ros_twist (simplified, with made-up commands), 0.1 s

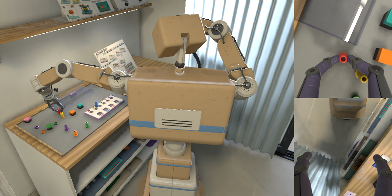R 407 -51 1080, 0 0 -100, 0 100 0, 126, tips 0 -74 146, 0 74 147. L 200 772 816, 33 0 -95, 1 -100 0, 12, tips 0 15 146, 0 -14 147. Base. Camera -800 24 1600, 83 13 -54, 14 -99 -2

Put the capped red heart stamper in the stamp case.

right_twist: {linear: {x: 0.000, y: 0.000, z: 0.000}, angular: {x: 0.00, y: 0.00, z: 0.00}}
right_gripper: {position: 0.126}
right_thumb: {thumb_x: 0.000, thumb_y: 0.000, thumb_z: 0.000}
right_index: {index_x: 0.000, index_y: 0.000, index_z: 0.000}
left_twist: {linear: {x: 0.005, y: -0.005, z: 0.094}, angular: {x: 0.00, y: 0.00, z: 0.00}}
left_gripper: {position: 0.000}
left_thumb: {thumb_x: 0.000, thumb_y: -0.019, thumb_z: -0.008}
left_index: {index_x: 0.000, index_y: 0.022, index_z: -0.009}
cmd_vel: {linear: {x: 0.000, y: 0.000}, angular: {z: 0.00}}
